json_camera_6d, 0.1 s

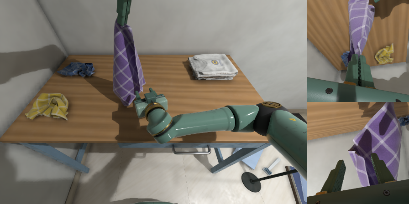R -38 -40 524, -31 -55 78, -95 25 -21, 50. L -91 -242 364, -32 44 84, -53 65 -55, 2. Base. Head 0 50. Camera 1285, 0 -64 -77
{"right": {"position": [-0.038, -0.040, 0.524], "rotation": [0.081, 0.798, 0.597, -0.946, 0.249, -0.205], "gripper": 0.050}, "left": {"position": [-0.091, -0.242, 0.364], "rotation": [0.784, 0.620, -0.027, -0.531, 0.648, -0.546], "gripper": 0.002}, "base": [0.000, 0.000, 0.000], "head": [-0.001, 0.874]}

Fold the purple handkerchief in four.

{"right": {"position": [-0.045, -0.052, 0.540], "rotation": [0.081, 0.799, 0.595, -0.946, 0.250, -0.207], "gripper": 0.050}, "left": {"position": [-0.090, -0.242, 0.364], "rotation": [0.784, 0.620, -0.027, -0.531, 0.648, -0.546], "gripper": 0.000}, "base": [0.000, 0.000, 0.000], "head": [-0.001, 0.874]}
